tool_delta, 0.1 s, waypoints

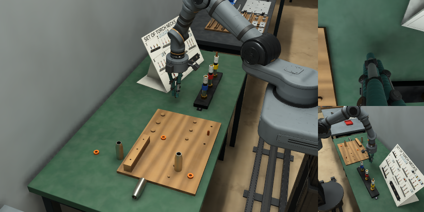R 81 838 1288, 0 100 0, -41 0 91, 9. Base. Camera 892, 0 58 82, 100 0 0

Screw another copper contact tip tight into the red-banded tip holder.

R408513425501500450491 B500501500
